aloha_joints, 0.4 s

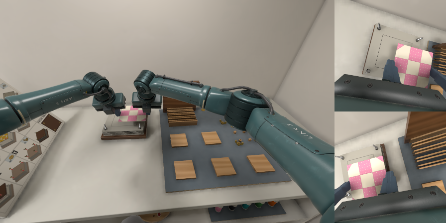R joints 80 10 -82 63 58 -76 64, 642 -38 104, 42 -1 -91, -16 -99 -7, 0. L joints 86 20 -93 64 -104 62 42, 658 93 104, 41 -12 -91, -13 -99 8, 0. Torso joints 349. Base. Head -12 38. Camera 114 -17 510, 77 -16 -61, -20 -98 0
[1.501, 0.345, -1.626, 1.123, -1.821, 1.090, 0.732, 0.00, 1.395, 0.169, -1.436, 1.094, 1.015, -1.327, 1.124, 0.00, 0.349, 0.000, 0.000, 0.000, -0.201, 0.660]

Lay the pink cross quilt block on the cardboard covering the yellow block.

[1.493, 0.335, -1.607, 1.053, -1.787, 1.074, 0.651, 0.00, 1.401, 0.082, -1.426, 0.966, 1.015, -1.289, 1.083, 0.00, 0.349, 0.000, 0.000, 0.000, -0.200, 0.659]
